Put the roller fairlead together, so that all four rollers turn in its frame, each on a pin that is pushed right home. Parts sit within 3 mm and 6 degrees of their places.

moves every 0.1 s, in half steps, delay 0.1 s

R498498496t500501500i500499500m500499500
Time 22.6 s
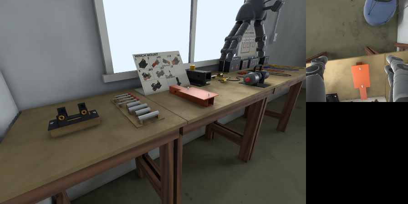C522 R587511391500600500406500466152t500408677i515590678m485590678e672377339

R498496496500484500500t500509500i500491500m500491500
R499496498500462500500t500512500i500488500m500488500
R499498498500442500500t500511500i500489500m500489500
R498498496500432500500t500509499i500490499m500490499
R498498496502430499500t500507500i500489500m500489500
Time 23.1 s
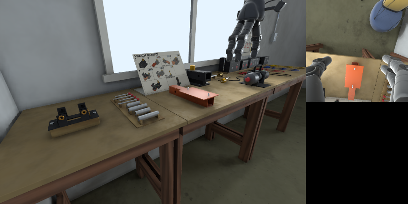C522 R587511391500600500422500438134t500421677i515578679m485578679e671376339

R498496496502428499500t500506500i500489500m500489500e514518506
R498496496500428500500t500506500i500489500m500489500e524532512
R501498497500428500500t500507500i500489500m500489500
R499498498500428500500t500507500i500489500m500489500
R496496497500428500500t500508500i500489500m500489500
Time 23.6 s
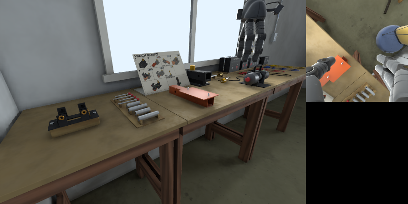C522 R587511391500600500477500403107t500431677i515561678m485561678e672378340

R496496497500428500500t500508500i500488500m500488500
R498496496500428500500t500509500i500488500m500488500e500498500
R499498498500434500500t500509500i500488500m500488500
R499498498502442499500t500509500i500488500m500488500e506508504
R499498498502460499500t500509500i500488500m500488500e514516506
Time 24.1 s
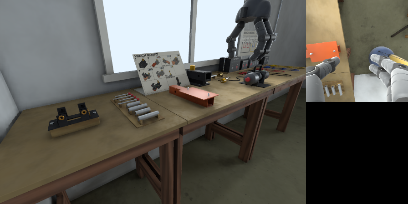C522 R587511391500600500541500409078t500443677i515544678m485544678e670375339

R498496496500482500500t500510500i500488500m500488500
R498496496t500511500i500487500m500487500
Rt500512500i500494500m500494500
Rt500512500i500494500m500494500
Rt500513500i500496500m500496500
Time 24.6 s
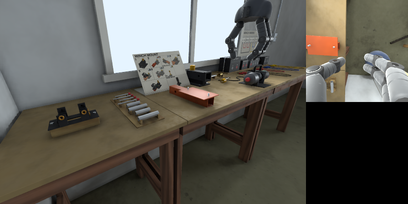C522 R587511391500600500552500415047t500459677i515529678m485529678e671377339

Rt500513500
R497494495t500505499i500495499m500495499
Rt500503500i500499500m500499500
Rt500502500
Rt500503500
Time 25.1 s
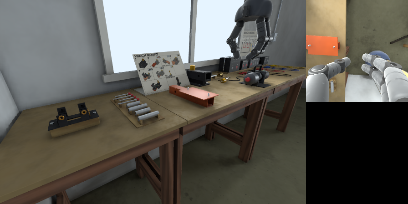C522 R586510391500600500552500415030t500471677i515524678m485524678e671376339

Ri500501500m500501500
R501496493501502502500
R513494478497510508500
R528490459494520514500
R542494445491528518500
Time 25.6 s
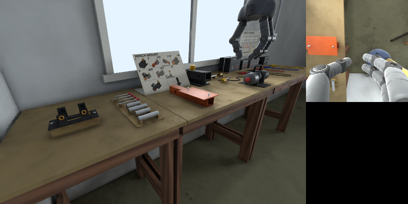C522 R588510388496600499548501412029t500473677i515525678m485525678e675378337

R545500439489530519500
R542508441491530518500
R536512443490528516500
R531516451491522513500
R523516461494516510500e574602464
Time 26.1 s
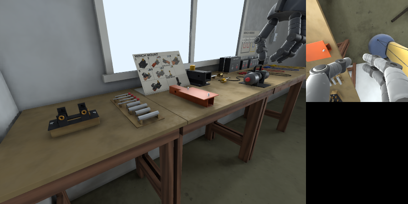C522 R600512372476597495521500402029t500473677i515525678m485525678e710405319

R521516467495514507500e561600471
R520516469495514507500e557606471
R517514471496512506500e551604472
R511512477497508504500
R505508484496506502500
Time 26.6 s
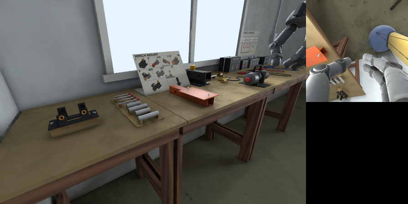C522 R605517365469595495510498401029t500473677i515525678m485525678e722427313

R501506488496504502500
R501506488499504503500e514560493
R503506487499504503500e517560489
R502506486499504503500e512558492
R500506487498504501500e510540493
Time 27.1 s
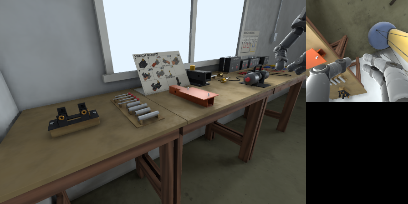C522 R606519362465594494506496400029t500473677i515525678m485525678e727444310

R498506487498504501500e509516487
R498506487497504504500e510500475
R500506487497504504500e508490471
R500506487499504503500e506472468
R500506487499504503500e506456463
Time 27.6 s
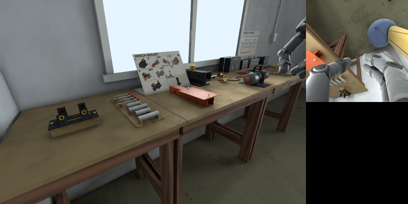C522 R607522360463593494502494400029t500473677i515525678m485525678e729447307

R501508484497504504500e508450458
R485530470492508511500
R466556455489514517500
R447554462488510515500
R434534480492502511500
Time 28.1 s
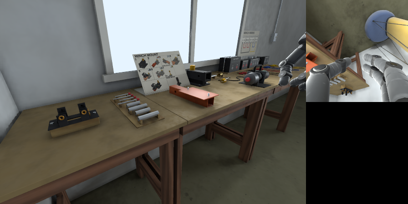C522 R601532351454588490495487401029t500473677i515525678m485525678e730441301

R425524494493496508500
R431518497493496504500
R439510500496496502500
R445504501498494501500e467602566
R445502501497492499500e460584567
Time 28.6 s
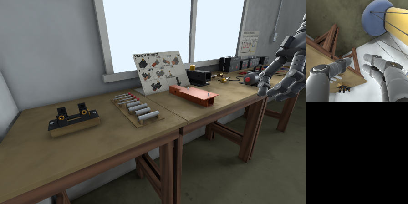C522 R585536351450585485499482402029t500473677i515525678m485525678e726469317

R439500504497492499500
R435500509497492499500
R433498510497492499500
R433496510499490498500
R433496510501490497500e429534577
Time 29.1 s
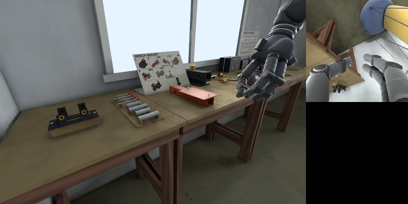C522 R569537354452585478507479402029t500473677i515525678m485525678e710493339

R433496510501490497500e439504569
R433494510501490497500e443488565
R428496512501490497500e435486567
R422496515503488496500e428482570
R417496518503488496500e417480571
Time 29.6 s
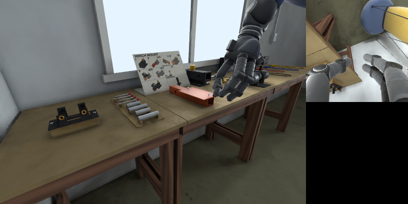C522 R549536358457586474517479404029t500473677i515525678m485525678e685495364

R407494521504486495500e406472575
R398494525507484496500e397462575
R393496528509482495500e390450574
R392498530510482493500e381448570
R393502532513482491500e375442564
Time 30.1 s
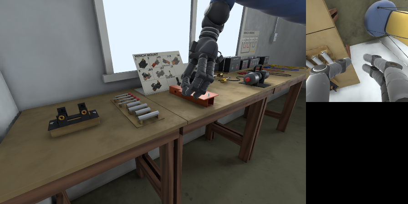C522 R525536365464589472530482406029t500473677i515525678m485525678e662487381

R393506532518480491500e371440555
R397514532521480489500e368438545
R403520534525482487500e369424538
R415532537528484485500e381402527
R432540539531486482500e379388514
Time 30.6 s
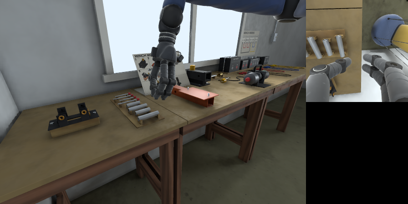C522 R498541375479596482545493411029t500473677i515525678m485525678e625469396

R453540540528490481500e394388505
R470544538522494482500e403406495
R483534533516496483500e419424492
R490520528511496486500e436438490
R494508514504498491500e461466493
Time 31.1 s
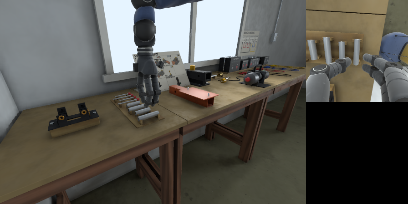C522 R489552386498600500552501415029t500473677i515525678m485525678e593439396

hold
hold
R501498497
R501500497
R502510495e499494498
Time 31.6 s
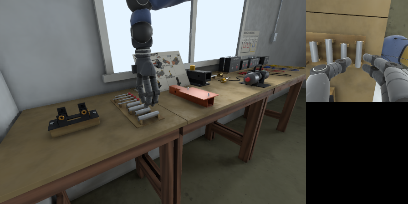C522 R489553387499600500552500415029t500473677i515525678m485525678e592438396

R504524491e493480495
R504530491e490474494
R503534492e484480495
R501538493e488498499
R500540496
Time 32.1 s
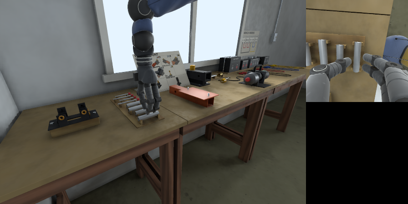C522 R490561386500600500552500415029t500473677i515525678m485525678e589433394

R501532497
R499524498t500504500i500496500m500496500
R498512496t500505500i500495500m500495500
R498504496t500505500i500495500m500495500
R498498496t500505500i500495500m500495500
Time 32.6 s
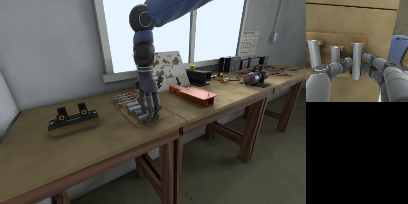C522 R490568386499600500552500415021t500477677i515521678m485521678e587437395

Rt500501500i500495500m500495500
Ri500498500m500495500
R498498496502500499500t500508497i500495498m500495498
Rt500517493i500489495m500489495
Rt500525489i500484493m500484493
R499498498t500523490
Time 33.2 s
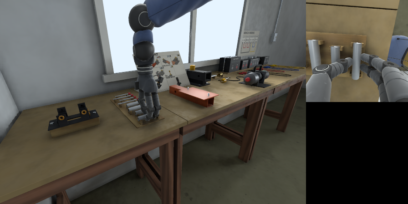C522 R490568386500600501552501415017t500478677i515518678m485518678e587437395

hold
R501490497i500484494
R500482496m500484493
R498472496
R496466497
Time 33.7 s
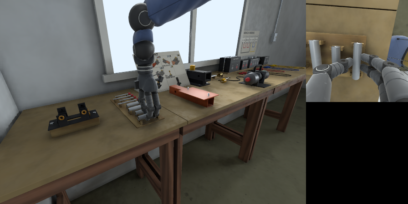C522 R490567385500600501552501415016t500480676i515518678m485518678e587436395

R496462497
R498466496
R499478498
hold
hold
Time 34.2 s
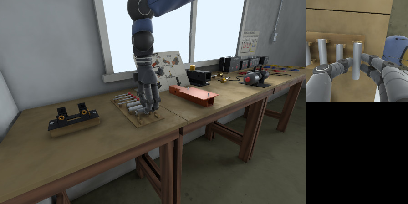C522 R489559385500600501552501415016t500480676i515518678m485518678e588432394

hold
hold
R486482494500516500500
R473466491500534500500
R454452490500552500500e468486494
R442448487500568500500e449458483
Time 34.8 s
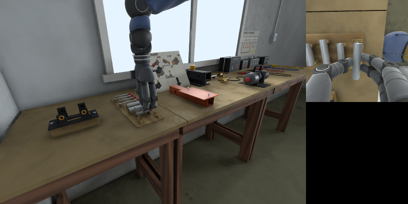C522 R487556385500600501542501409016t500480676i515518678m485518678e587431394

R433452487500576500500e439462482
R432458490500578500500e442488487
R435470491500578500500e441486485
R436478493500578500500e437484483
R435482491500580500500e439500486
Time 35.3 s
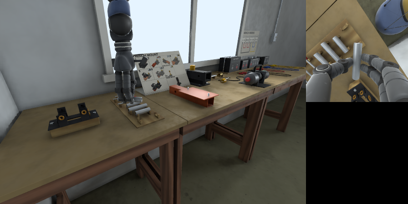C522 R470546383500600501475501403016t500480676i515518678m485518678e572424390

R434486489501580502500e441504485
R431492488501578502500e436500481
R431496488503578501500e435512484
R433496487502578499500e433504478
R433498487500580500500e437504478
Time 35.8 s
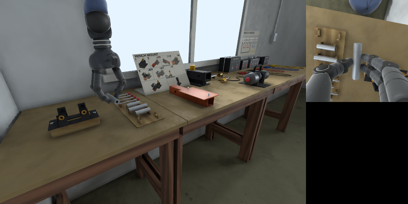C522 R452544380501600501416501445016t500480676i515518678m485518678e555423385

R435496488501580502500e442516483
R437494487501578502500e441506476
R435494488501578502500e440508475
R434492484501578502500e435506470
R435492486501580502500e437506469
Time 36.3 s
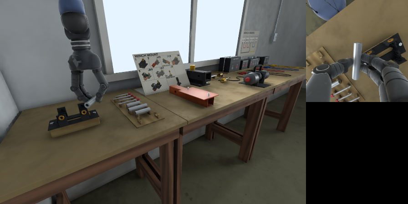C522 R435543378501600500401501515016t500480676i515518678m485518678e539424378

R434492489503578501500e438518471
R436496490502578499500e441538476
R439502491500574500500e444546479
R455514496501554502500e459542485
R473522496501532502500e471538492
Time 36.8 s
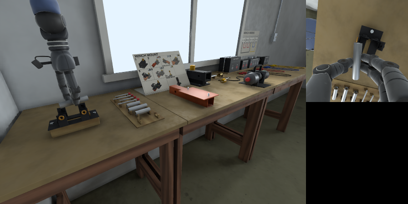C522 R417543375501600499436501577016t500480676i515518678m485518678e523429371

R489516497503514501500e487524497
Re495508498
hold
hold
hold
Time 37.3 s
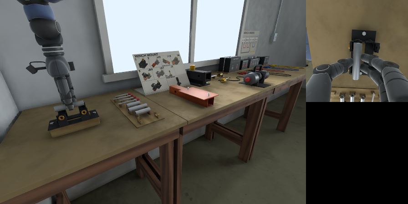C522 R414547375501600500448500586016t500480676i515518678m485518678e519434370

hold
R502496499
R504496498
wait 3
R502502499498500501500
R504508498497500504500
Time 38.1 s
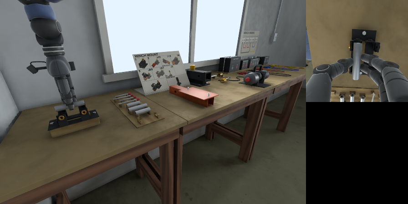C522 R414547375501600500448500585016t500480676i515518678m485518678e520434370

R504520498497500504500
R502528499
R502530499
R501526497i500483493
R501524497
